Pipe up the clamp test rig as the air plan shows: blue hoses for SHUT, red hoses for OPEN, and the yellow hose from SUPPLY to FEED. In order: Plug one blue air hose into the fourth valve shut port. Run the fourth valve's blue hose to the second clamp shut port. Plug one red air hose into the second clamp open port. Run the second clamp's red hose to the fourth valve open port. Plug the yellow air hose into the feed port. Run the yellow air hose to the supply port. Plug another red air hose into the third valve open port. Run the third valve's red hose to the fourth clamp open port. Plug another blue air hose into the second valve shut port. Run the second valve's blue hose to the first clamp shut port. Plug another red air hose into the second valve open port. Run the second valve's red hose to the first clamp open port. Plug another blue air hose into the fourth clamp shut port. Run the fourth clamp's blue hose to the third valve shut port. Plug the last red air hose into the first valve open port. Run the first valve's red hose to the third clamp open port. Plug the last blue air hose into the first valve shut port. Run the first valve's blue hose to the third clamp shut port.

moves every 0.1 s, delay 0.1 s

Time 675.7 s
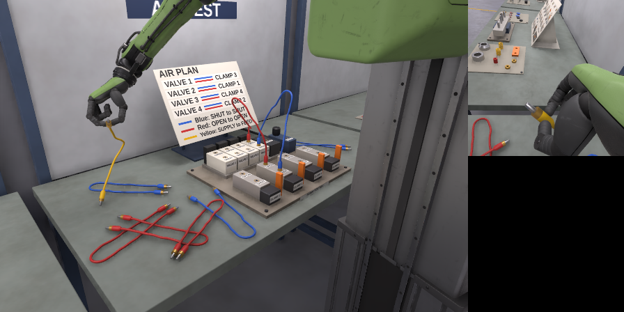C523 R419565452516590460408500462003t518533607i518557608m506545563r490543556e485477465

R501495494497498499500m500499502r500499502
R502492492495498498500t500503499m500500502
R502490490494498497500r500500501
R502490490495498497500r500500501
R502491491495498498500m500500501
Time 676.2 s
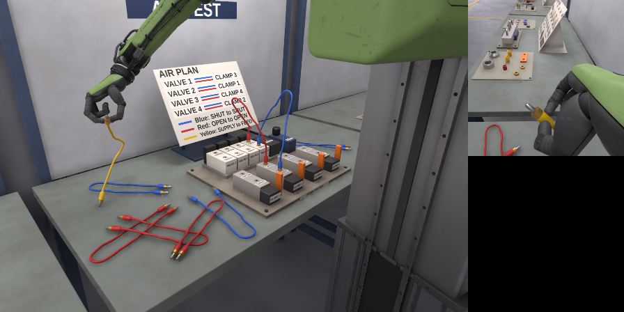C523 R419561448521586454409500458002t518533607i519557609m506544566r490542559e484477465

R503492492496498498500
R503493494497498498500r500500501
R502496497498499499500
R500498499
hold
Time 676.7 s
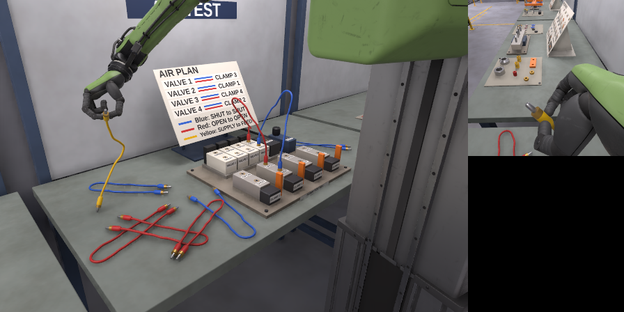C523 R420558444525583450410500456002t518533607i519557609m506544567r490542560e483476465

hold
hold
hold
hold
B500500499
B500500492
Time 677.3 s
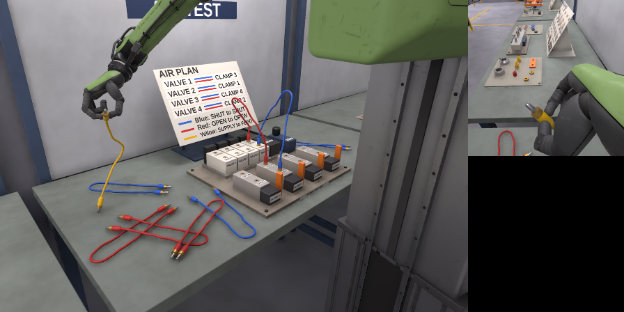C523 R420558444525583450410500456002t518533607i519557609m506544567r490542560e483476465

B500500477
B500500460
R502500502 B500500447
B500500438
R502500501 B500500432
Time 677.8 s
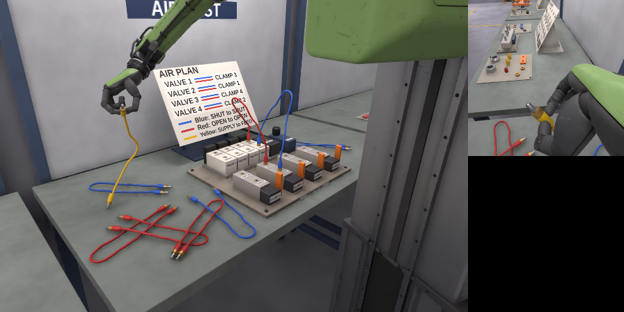C523 R430558459519583447406500466002t518533607i519557609m506544567r490542560e495476472

B500500431
B500500434
B500500442
B500500453
B500500467
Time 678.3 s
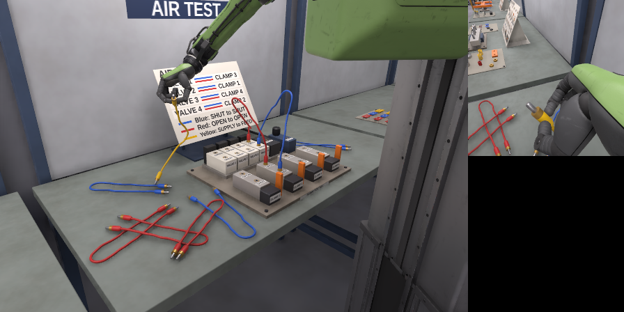C523 R459558488506583444401500490002t518533607i519557609m506544567r490542560e524476485

B500500483
R498499498
hold
hold
hold
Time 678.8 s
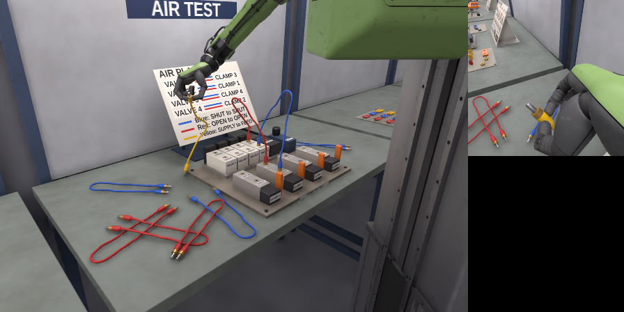C523 R467558494502583444400500496002t518533607i519557609m506544567r490542560e532476487

hold
hold
hold
hold
hold
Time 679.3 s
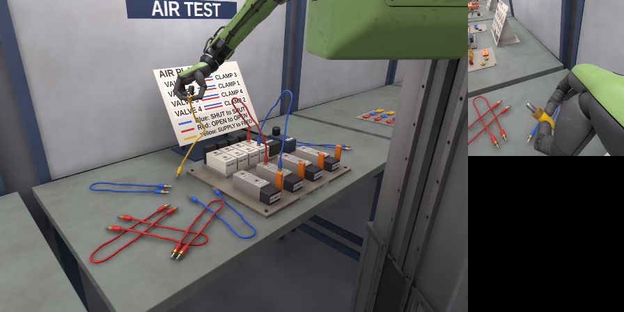C523 R467558494502583444400500496002t518533607i519557609m506544567r490542560e532476487

hold
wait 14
R502500496499499500500
R503501492499497500500
R505502488498495500500
R506502485497495500500t501504498i500497499
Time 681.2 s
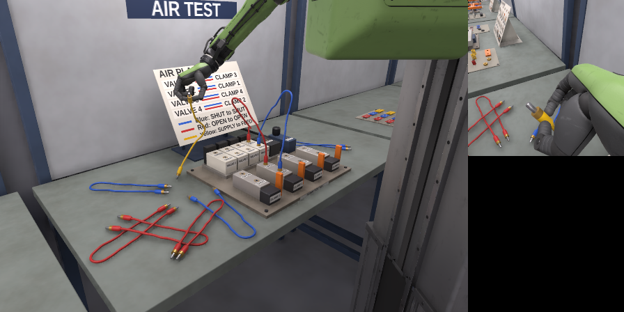C523 R467558493503582443400500494002t518533607i519557609m506544567r490542560e532476487

R506503484497495500500
R506504484498495500500
R506505485498496499500
R507506485497497499500
R507507486497499500500
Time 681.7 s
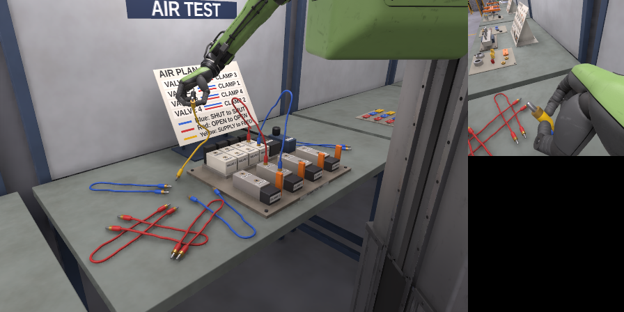C523 R471560484509579440401500485002t518533607i518557609m506544567r490542560e532476487

R507509487498500500500
R507509488498500500500
R507510488
R506512490500501500500
R505513491502502500500
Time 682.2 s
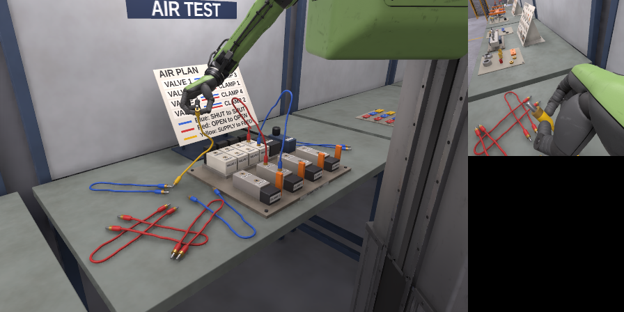C523 R475565477510577437401500484002t518533607i518557609m506544567r490542560e536479487

R504515493503503500500
R504516495505503500500
R503516496506503500500
R502516496506504501500
R501517496507504501500
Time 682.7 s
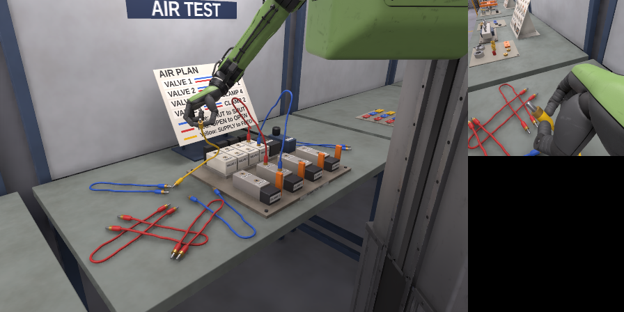C523 R477574474507581442401501489002t518533607i518557609m506544567r490542560e539481487

R501516497508504500500
R500513499508503500500
R500511501507503500500i501496498
R500509502506503500500
R500507502506502500500
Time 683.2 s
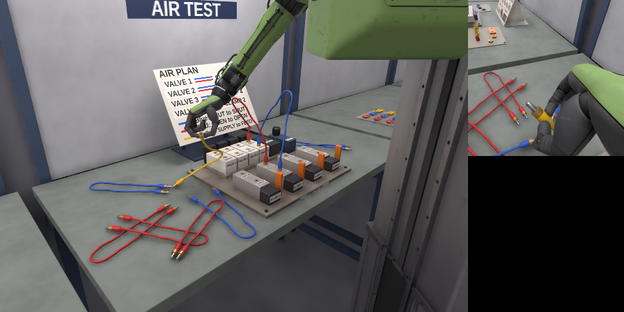C523 R477582473502588453400501496002t518533607i518557609m506544567r490542560e542483487

hold
hold
hold
hold
hold
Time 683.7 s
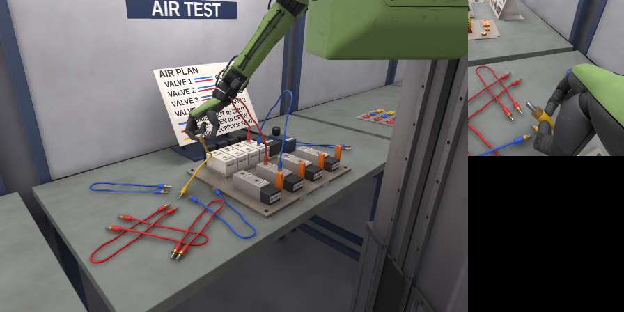C523 R477584474502590457400501498002t518533607i519557609m506544567r490542560e543484486

hold
R500500500
hold
hold
hold
R502501503
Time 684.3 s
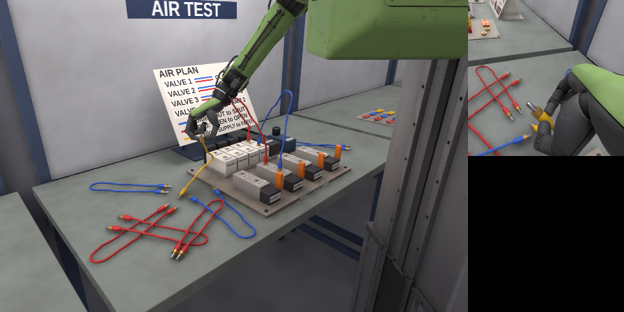C523 R477584474502590457400501498002t518533607i519557609m506544567r490542560e543484486

R504502506
R507502509
R508502511500501500500
R509502511
R509502510
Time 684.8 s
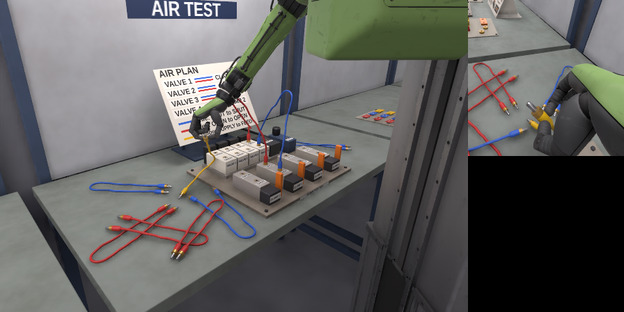C523 R480585479501590457400501499002t518533607i519557609m506544567r490542560e544485486

R508502509501500500500
R506502508
R503501504
R501500501
hold
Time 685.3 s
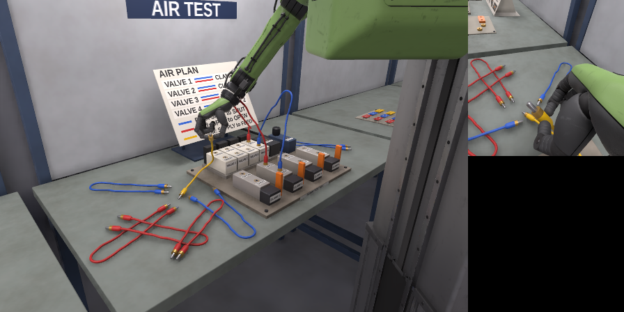C523 R483586482501591458400501499002t518533607i519557609m506544567r490542560e546486486

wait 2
R500496500498499500500
R499492501496497500500
R498488501495496500500
R499485501494495500500
R500483501493496500500
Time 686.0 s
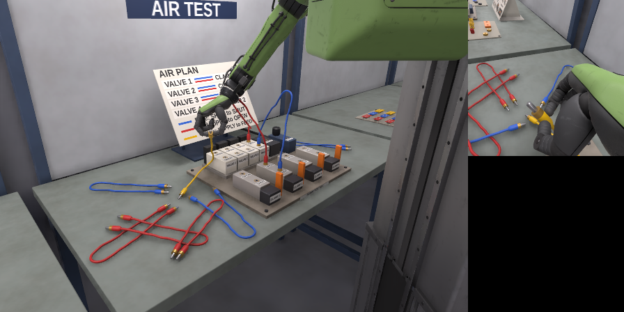C523 R483583483503588454400500495002t518533607i519557609m506544567r490542560e544485486

R500483501493496500500
R501483502493496499500
R501483503493497499500
R501483503493497499500t499503498
R500484502494497499500
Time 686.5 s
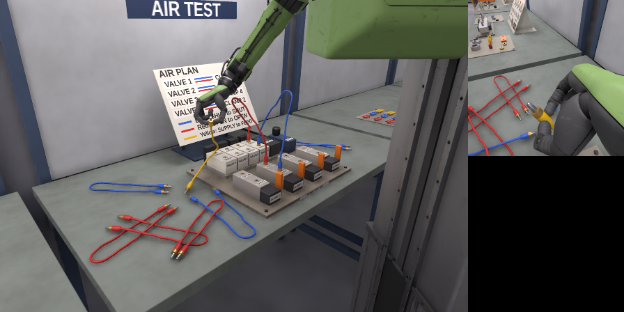C523 R483573484507582443401500488002t518533607i519557609m506544567r490542560e541482487

R500486501495498499500
R500487501495498500500
R500489501496499500500
R500491501497499499500
R500494501
